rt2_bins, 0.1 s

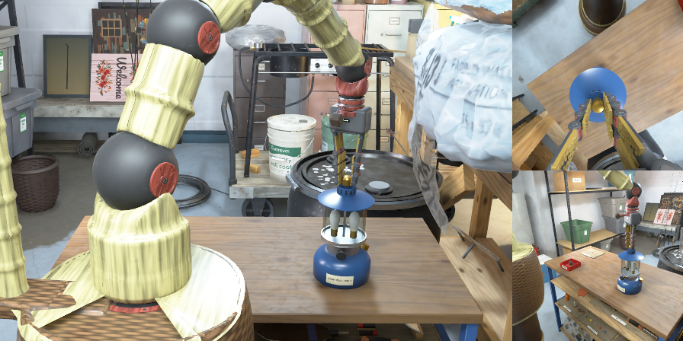R 611 -361 284, 0 -1 -100, 41 91 -1, 24. Camera -780 -264 810, 93 9 -35, 10 -100 1

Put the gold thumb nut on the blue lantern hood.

0 128 128 128 128 128 88 225
